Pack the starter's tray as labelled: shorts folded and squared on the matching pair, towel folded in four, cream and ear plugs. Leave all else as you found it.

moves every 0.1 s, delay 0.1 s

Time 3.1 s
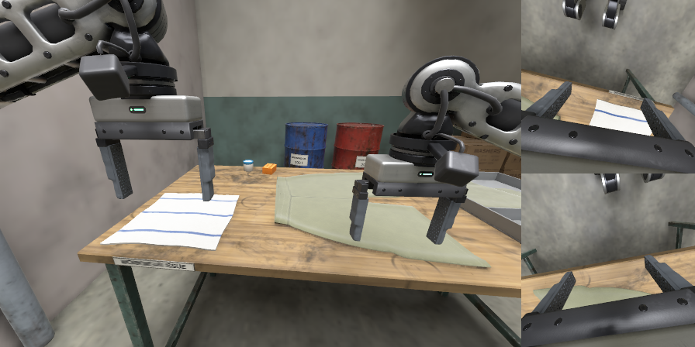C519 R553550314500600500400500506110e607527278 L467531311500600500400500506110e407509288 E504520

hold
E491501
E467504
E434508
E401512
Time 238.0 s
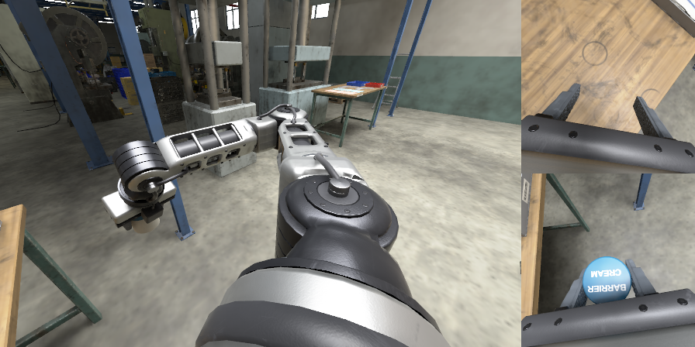C531 R432581333456583535562500578055e516535355 L388573202454588515531500595085e426530124 E428532

B500500475
B500500479
B500500483
R499500500 L500500499 B500500487
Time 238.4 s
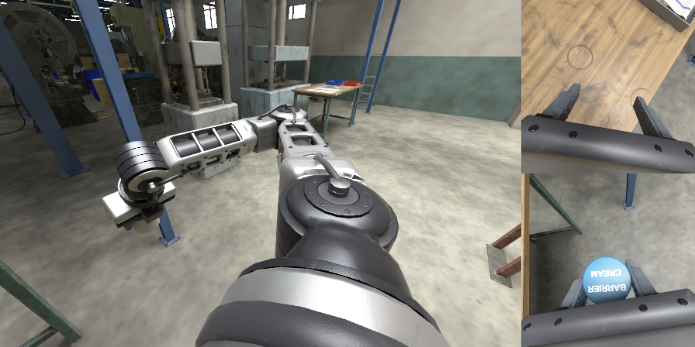C531 R432581333456583535562500578055e515535355 L388573202454588515531500595085e427530123 E428532

B500500492
hold
R500499499
hold
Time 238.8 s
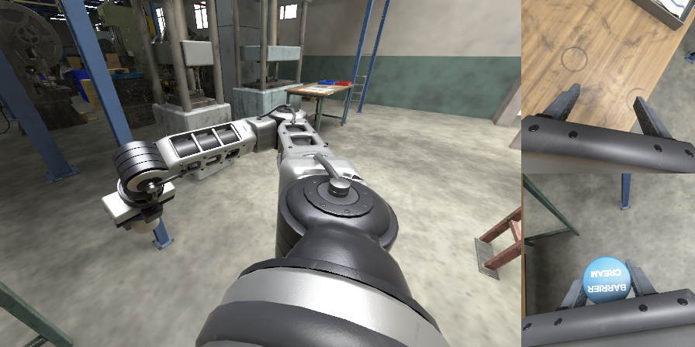C531 R431581333456583535562500578055e514535355 L388573201454588515532500595085e427530123 E428532

hold
hold
E504501
E522505
E551513
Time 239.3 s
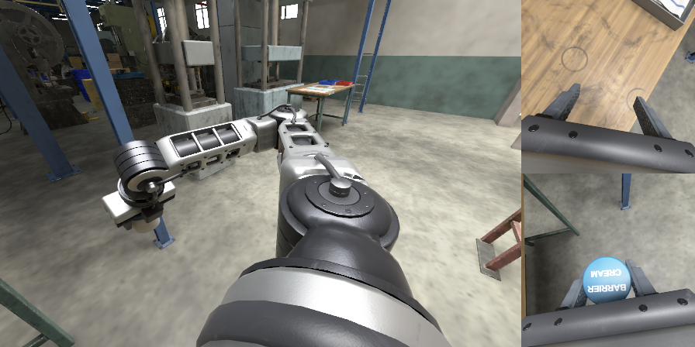C532 R434581334457583536564500577055e517535355 L388573204455588516534500594085e425530125 E430532

E584521
E614529
E636534
E646537
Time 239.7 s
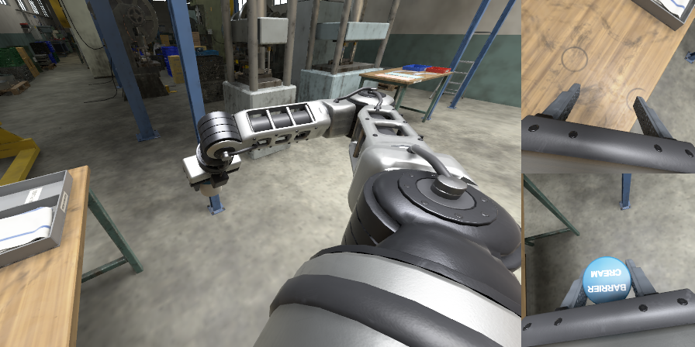C538 R485578353476583551590500543055e569532337 L388571254466588534570500571085e389527166 E455538

E645536
E632533
E609527
E577519
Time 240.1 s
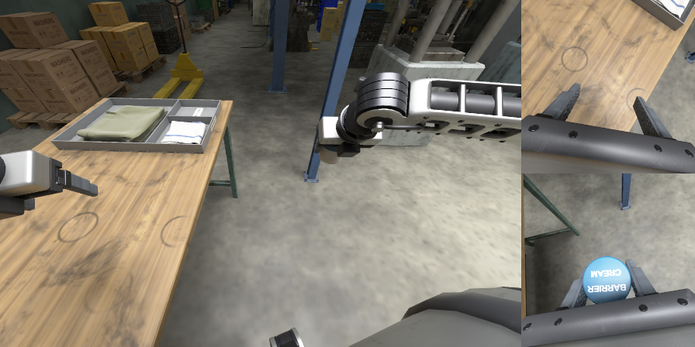C546 R557575342508583556599500485055e618529281 L422568314490588547598500520085e374524240 E489547

hold
hold
hold
hold
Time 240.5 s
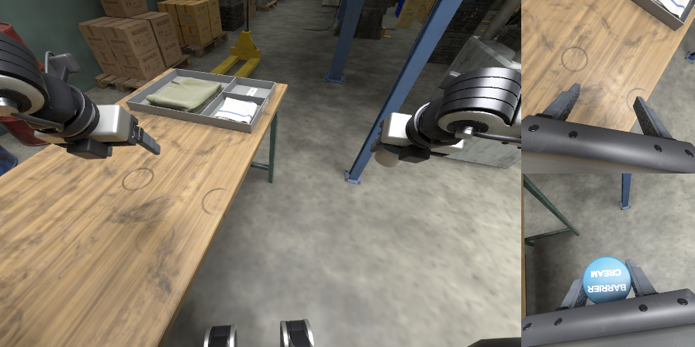C548 R573575333517583554596500471055e625529264 L435567325497588548600500505085e377523259 E497549

hold
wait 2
L490502499500498500500
L480503498500496500500
L474503497500495500500
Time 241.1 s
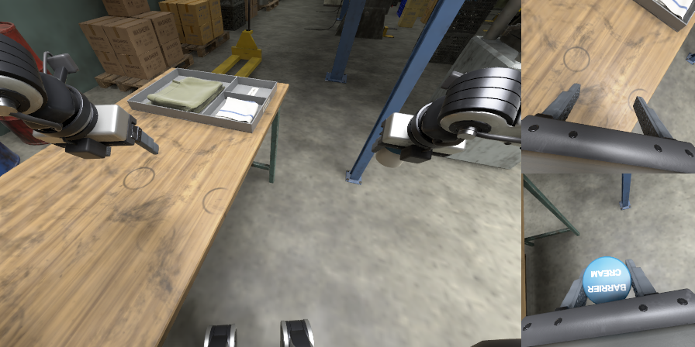C548 R573575333517583554596500471055e625529264 L431568324496588548600500508085e375524256 E497549

L472503497500494500500
L470503496501494500500
L468504495501493500500
L466505493500492500500
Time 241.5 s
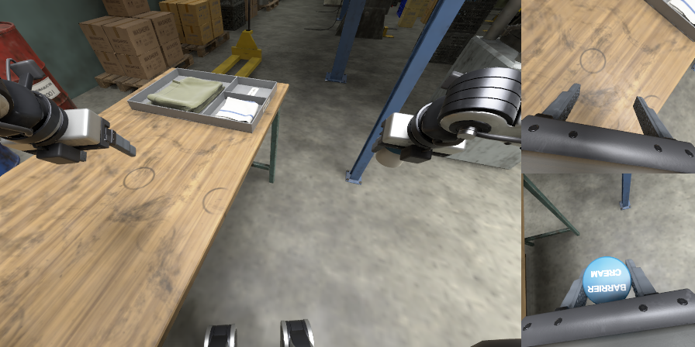C548 R573575333517583554596500471055e625529264 L418569323492587548598500518085e372526246 E497549

L464506493500492500500
L461506492500492500500
L458506492500492500500
L457506492500491501500
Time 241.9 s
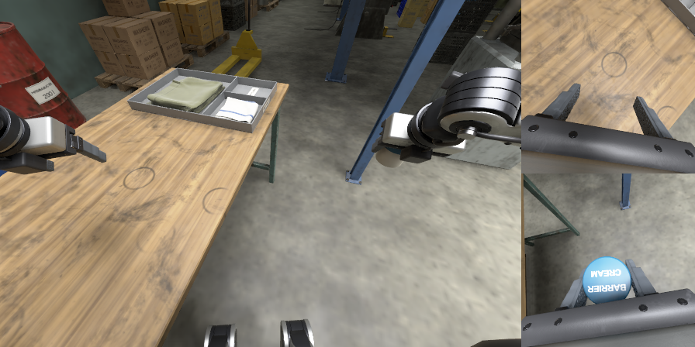C548 R573575333517583554596500471055e625529264 L401572319486587546596500530085e370528233 E497549

L458507492501490501500
L457508491501490500500
L455508490500490500500
L453508489500490500500
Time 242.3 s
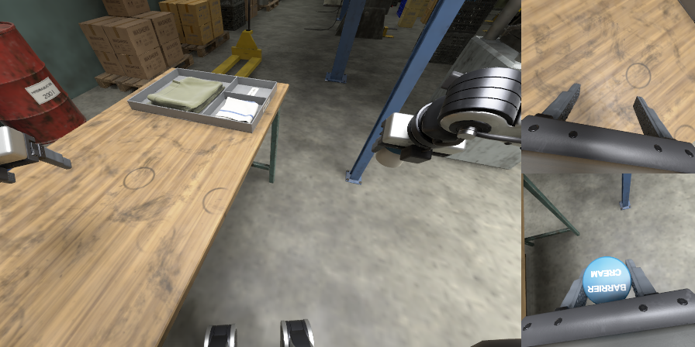C548 R573575333517583554596500471055e625529264 L382575315479587544590500543085e370529223 E497549

Re500500501 L453508488501490500500e502504481
L454508487501490501500
L456507486500491501504
L457509486500491501500
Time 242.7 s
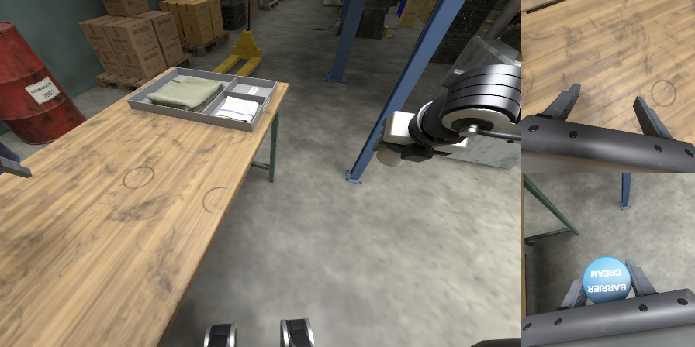C548 R573574333517583554596500471055e625528264 L362578310472587541583500556087e371529215 E497549

L457512486501492500500
Re500500501 L458512485501492500500e502503491
L459510484500492501500
L460509485500493501500
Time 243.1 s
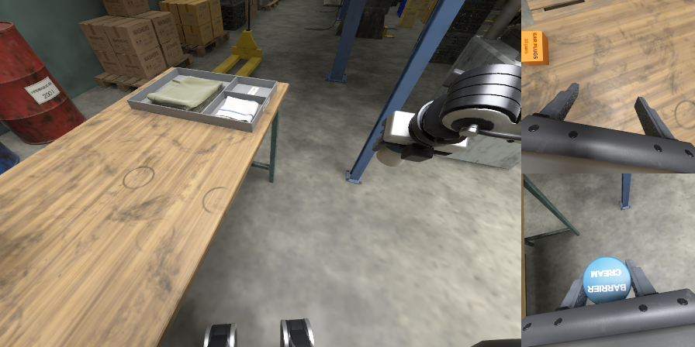C548 R573574333517583554596500471055e625528264 L344582303467586538575500566089e372529211 E497549

L461511484500493501500
L461512484501493501500
L462512484501493500500
L464511484500493500500
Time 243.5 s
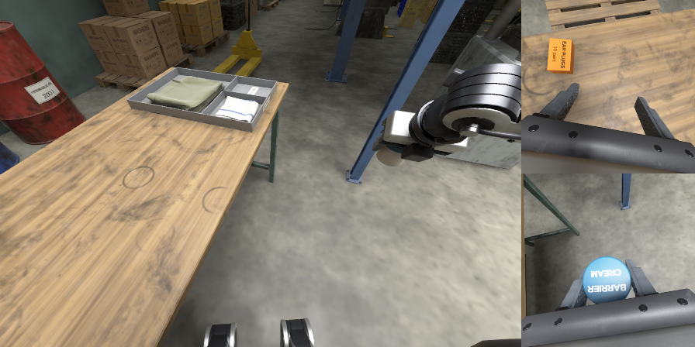C548 R573574333517583554596500471055e625528264 L326587296463586535568499573089e373528210 E497549

L466510485500494501500
L468510485500494501500
L470510486500495501500
L473509487501495501500
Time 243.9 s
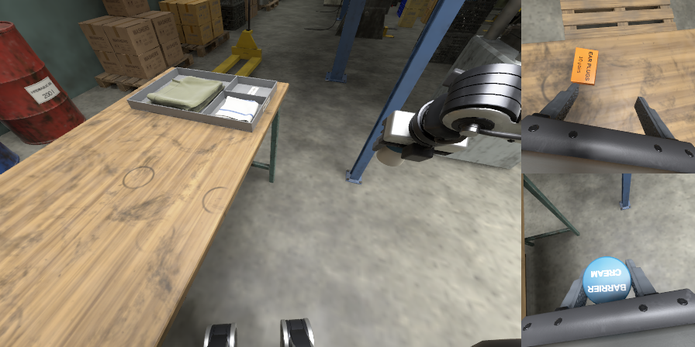C548 R573574333517583554596500471055e625528264 L312592290459586532561500579089e372528213 E497549

L475509487501495501500
L478508489500496500500
L481507491500497500500
L489504494
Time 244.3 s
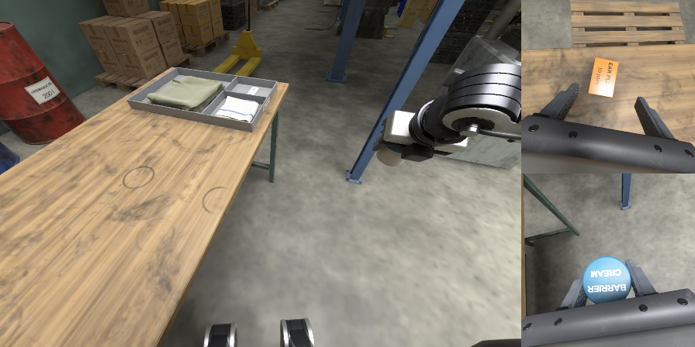C548 R573574333517583554596500471055e625528264 L302596285457585530556500583089e371529216 E497549

hold
L500500500
hold
L499501501
L498506502
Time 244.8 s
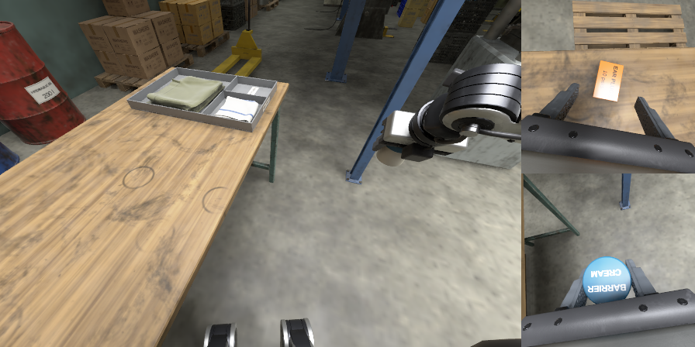C548 R573574333517583554596500471055e625528264 L301596284457585530556500583089e371529216 E497549

L496511503500499500497
L494515504500499500507
L493518505500500500500
L492520507
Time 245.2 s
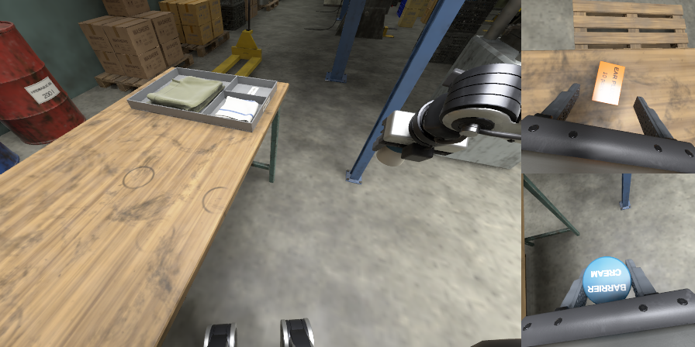C548 R573574333517583554596500471055e625528264 L299601286457585529556500583086e370530222 E497549

L491520508500500500496
L491520507
L492519506
L493517505
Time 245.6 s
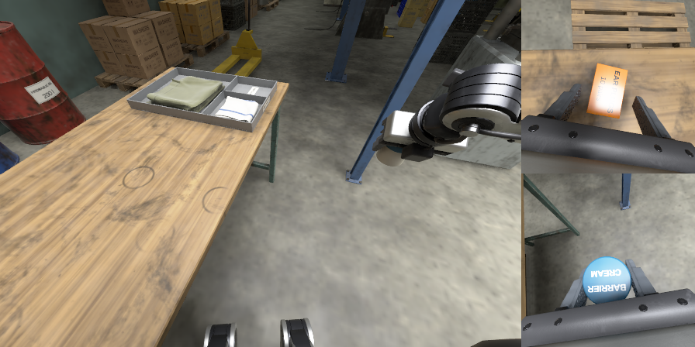C548 R573574333517583554596500471055e625528264 L296610289457585529556499583082e370532233 E497549

L495513504
L497507503
L499502501500500501503
hold
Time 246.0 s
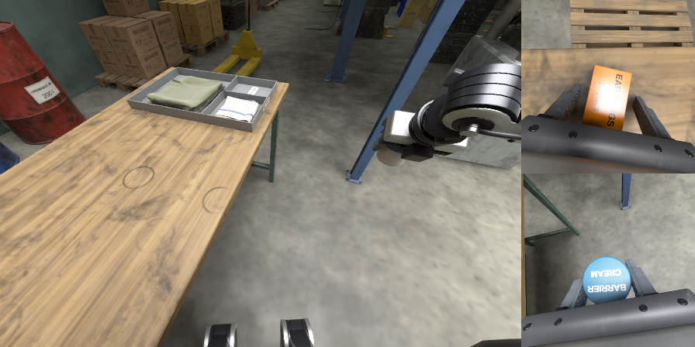C548 R573574333517583554596500471055e625528264 L294615290457585529556500583083e371535238 E497549

L500500500500500500495
hold
hold
hold
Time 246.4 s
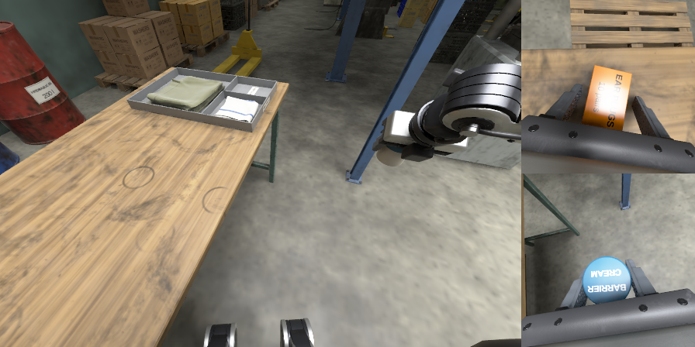C548 R573574333517583554596500471055e625528264 L294615291456585530556500583080e371535238 E497549

L500500500500500500497
hold
L500500500500500500497
hold
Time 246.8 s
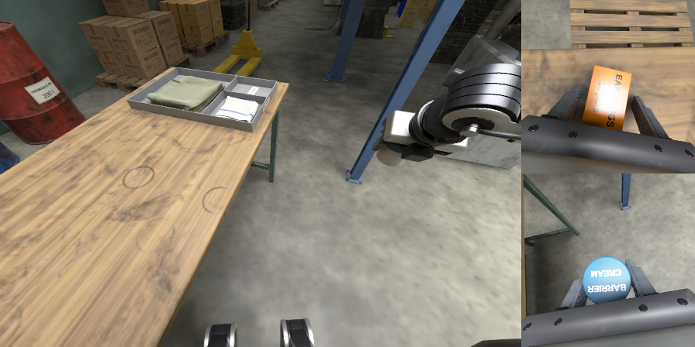C548 R573574333517583554596500471055e625528264 L294615291456585529556500583074e371535238 E497549

L500500500500500500497
hold
L500500500500500500497
hold
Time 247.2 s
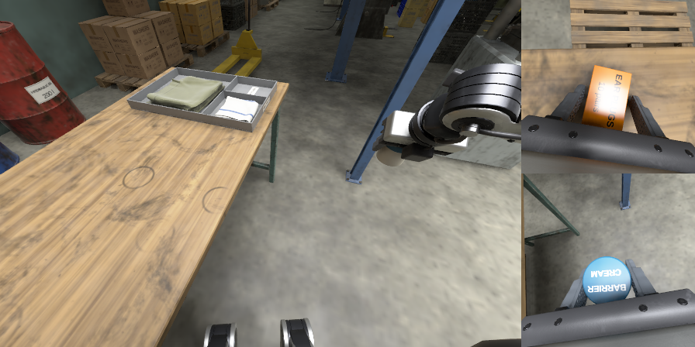C548 R573574333517583554596500471055e625528264 L294615291456585529556500583068e371535238 E497549

L500500500500500500497
hold
L500500500500500500497
hold
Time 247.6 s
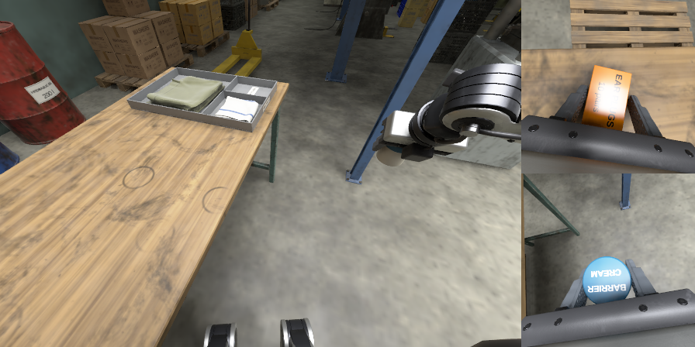C548 R573574333517583554596500471055e625528264 L294615291456585529556500583062e371535238 E497549

L500500500500500500497
hold
L500500500500500500497
hold
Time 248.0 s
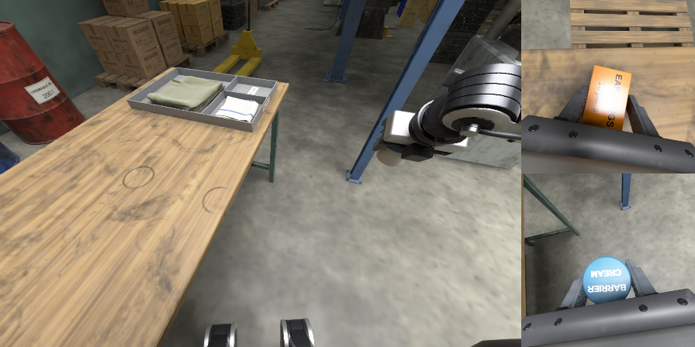C548 R573574333517583554596500471055e625528264 L294615291456585529556500583056e371535238 E497549

L500500500500500500497
hold
L500500500500500500497
hold
L500500499500500500497
hold
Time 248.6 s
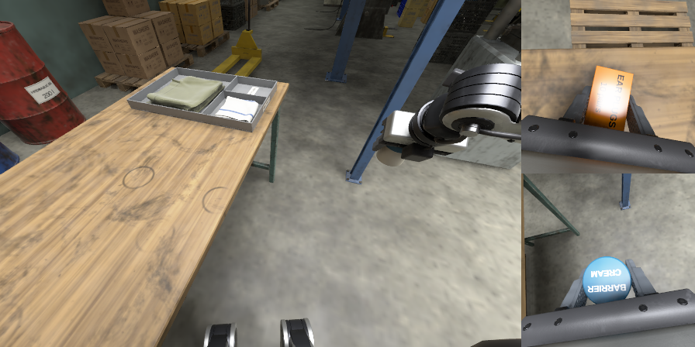C548 R573574333517583554596500471055e625528264 L294615291456585529556500583051e371535238 E497549

L500500500500500500497
hold
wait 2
L501492498500500500497
L503484497
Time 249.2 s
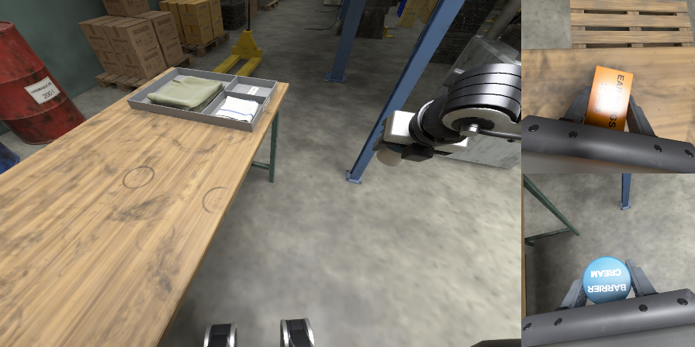C548 R573574333517583554596500471055e625528264 L294615290456585529556500583051e371534236 E497549

L505479497
L508478498
L511477498500501499500
L514476499500503499500
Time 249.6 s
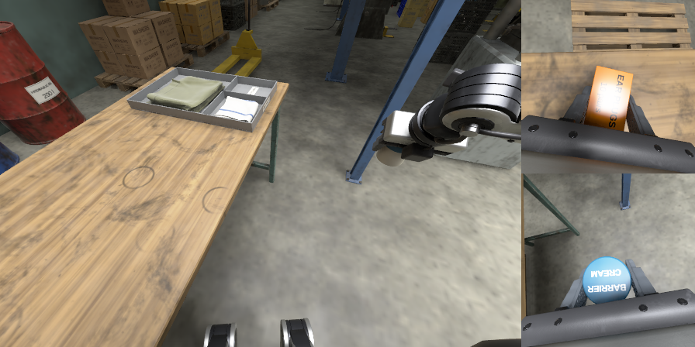C548 R573574333517583554596500471055e625528264 L297605289456585529556500583051e370530227 E497549

L518475500500504500500
L521474502500504500500
L524474504500504500500e503500477
L527477506500505500500
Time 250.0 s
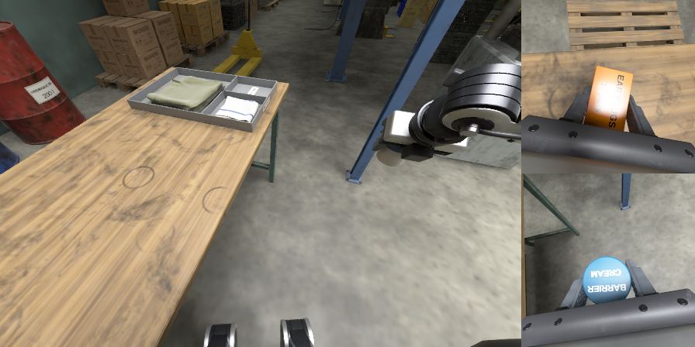C548 R573574333517583554596500471055e625528264 L305594290458585532560500580051e371529216 E497549

L530481507500506500500
L532485507500507499500
L534488508500508499500
Re500500501 L536488510500509500500e503502489
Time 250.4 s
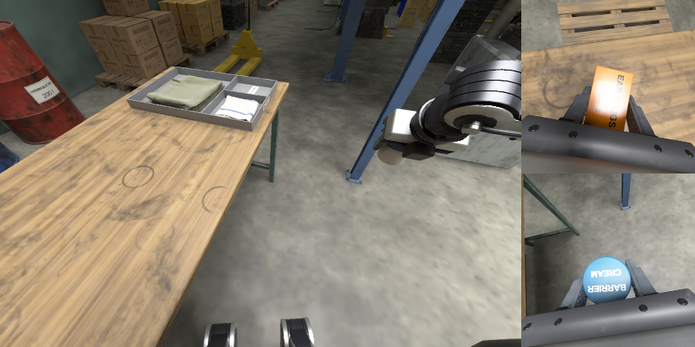C548 R573573333517583554596500471055e625527264 L319585293462585536568500574051e373527209 E497549

L539488513500509500500
L541488514500509499500
L543491515500510499500
L544492515500510500500
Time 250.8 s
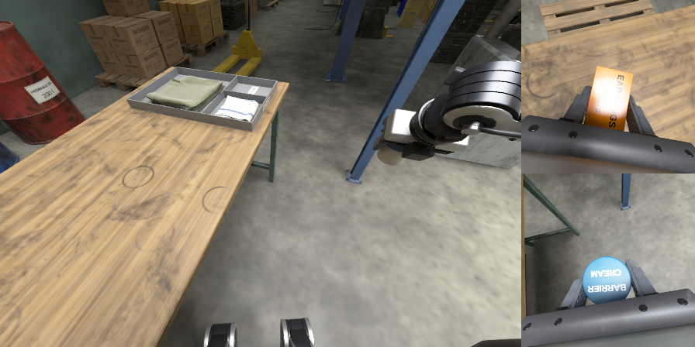C548 R573573333517583554596500471055e625528264 L336580298467585541577500564051e374528207 E497549

L544492516500510500500
L544492517500510500500
L544495516500510499500e497503508
L543496515500510499500
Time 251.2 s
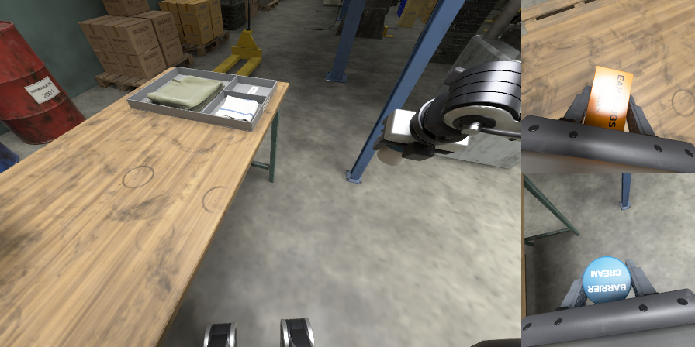C548 R573573333517583554596500471055e625528264 L355577305473585545586500551051e373528209 E497549

L542496514500510500500
L542496513500510500500
L543497513500510499500
L543498512500510499500
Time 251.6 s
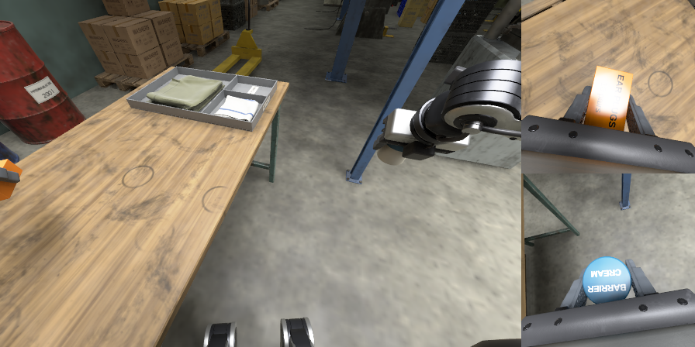C548 R573573333517583554596500471055e625528264 L374575311480585549593500538051e372528215 E497549

L540499511500510500500
L538498510500509500500
L537497510500509500500
L537498511500508500500
